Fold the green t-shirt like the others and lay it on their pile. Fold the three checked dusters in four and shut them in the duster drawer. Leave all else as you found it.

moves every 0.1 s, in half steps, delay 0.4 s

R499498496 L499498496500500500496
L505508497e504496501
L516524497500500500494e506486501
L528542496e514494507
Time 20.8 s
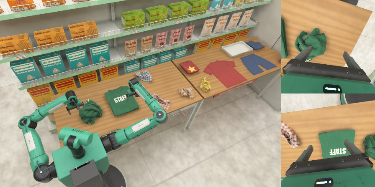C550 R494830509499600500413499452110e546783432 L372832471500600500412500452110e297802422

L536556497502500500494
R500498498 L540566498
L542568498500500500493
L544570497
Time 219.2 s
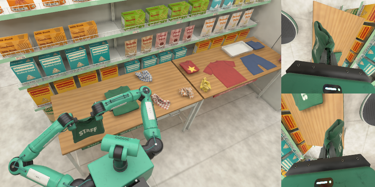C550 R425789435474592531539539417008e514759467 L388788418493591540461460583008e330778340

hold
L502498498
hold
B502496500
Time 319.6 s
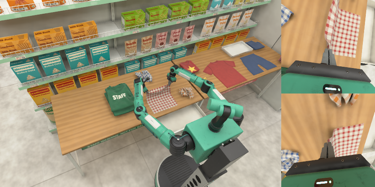C550 R590858580490599487544492410002e662797521 L530856551545588515543493410002e511799450

hold
R499496496 L501496496
hold
R501498496
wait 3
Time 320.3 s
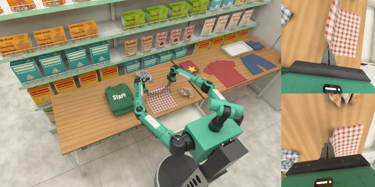C550 R590858580490599487544492410002e662797521 L530856551545588515543494410002e510799450

R506496489504500501500 L504498491502500502500
R510496478507500503500 L509500482507500503500
R516498468509500504500 L515502471511500504500
R517500462511502506500 L517504464513500505500
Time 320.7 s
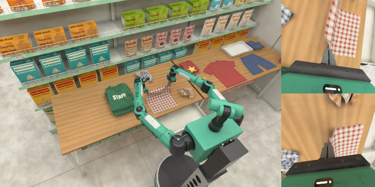C550 R589858580490599487544492410002e662797521 L530856551545588515543494410002e510799450

R519500462514502507500 L517504462513500505500
R521502461514500507500 L517502462513500505500
R521506461511498506500e555508499 L517504464511500506500
R518506460509500506500e548506496 L517506464511500506500e473504465
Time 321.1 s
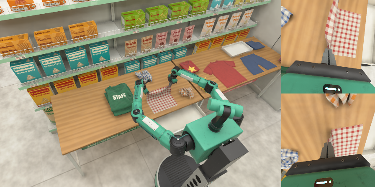C550 R592858575488599493543499410002e671798523 L532857547542588520543500410002e505801444

R517506462509500506500 L517506464511500504500
R517506462511500506500 L517506462511500504500
R517510462511500504500 L519510462511500504500
R517510464511500504500 L519508464511500504500
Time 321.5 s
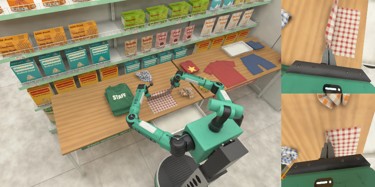C550 R596859567484599503543510410002e687801523 L536858540538588528543511410002e495804434

R517514464511500506500 L517510464511500506500
R517514464511500506500 L517512462511500506500
R517514464511498506500 L517516464511500504500
R518516466511498506500 L516518468511500504500e489508476
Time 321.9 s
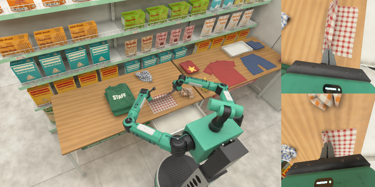C550 R599861560480597511542518411002e697803521 L539860532535587536542520411002e490805425

R516520466511500506500 L514522469511502506500
R516522468511500506500 L514522469511502506500
R515522471511500506500e522510489 L514524469511500506500
R513526471511500504500 L515524471511500506500
